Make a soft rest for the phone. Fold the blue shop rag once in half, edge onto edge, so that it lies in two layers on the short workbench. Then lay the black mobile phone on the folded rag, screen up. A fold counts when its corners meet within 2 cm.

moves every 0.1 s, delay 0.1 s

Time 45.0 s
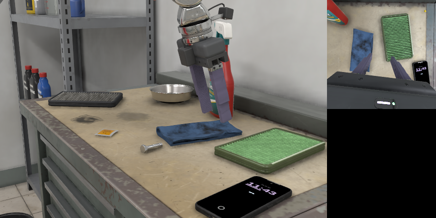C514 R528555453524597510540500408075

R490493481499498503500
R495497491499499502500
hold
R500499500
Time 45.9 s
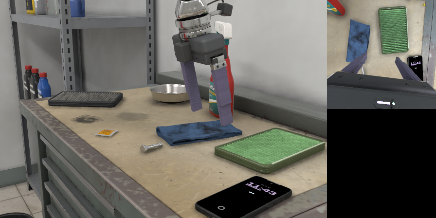C514 R524553445521597510544500410108

R504503449501492498500
R505502443502491497500
R505503442502490497500
R505503442501490497500
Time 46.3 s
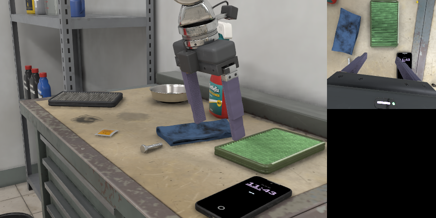C514 R526555426522597514553501415108

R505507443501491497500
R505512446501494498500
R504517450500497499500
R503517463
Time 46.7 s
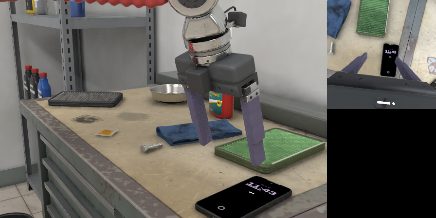C514 R528558403524595519563500422108

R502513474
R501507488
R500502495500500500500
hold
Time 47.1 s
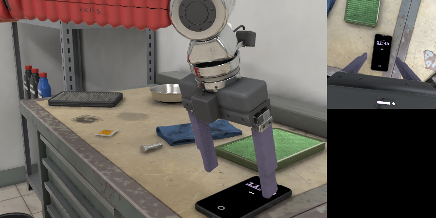C514 R529564391523595520564500423108

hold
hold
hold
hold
